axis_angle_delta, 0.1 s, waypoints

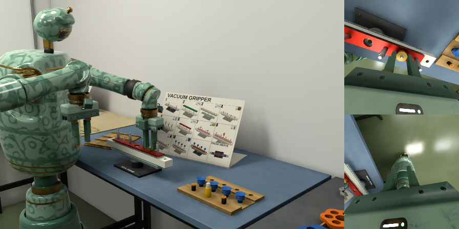R 290 -337 230, 0 0 -100, -65 -76 0, 28. L 467 -54 121, 0 1 -100, 82 -57 0, 29. Base. Camera 689 -1479 586, -9 97 -23, 100 9 -1

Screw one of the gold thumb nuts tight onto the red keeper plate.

right position: -0.1 0.1 0.0
left position: -0.2 0.0 -0.1; rotation: 0.00 0.02 -1.00 36.8; gripper: 0.0
base: 0.0 0.0 0.0
